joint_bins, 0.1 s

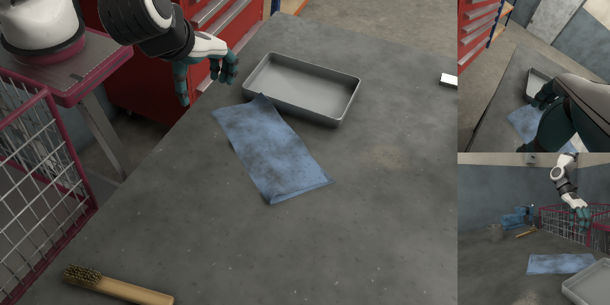R joints 104 22 -6 126 54 54 -139, 249 -516 117, 3 0 -100, 98 -21 3, 69, tips 15 5 125, 21 88 126, 4 91 125, -12 93 122. Camera -225 -827 578, 58 32 -75, 47 -88 0

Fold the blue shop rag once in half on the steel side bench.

126 131 130 128 141 118 130 159 129 129 128 128 126 128 128 131 128 128 127 128
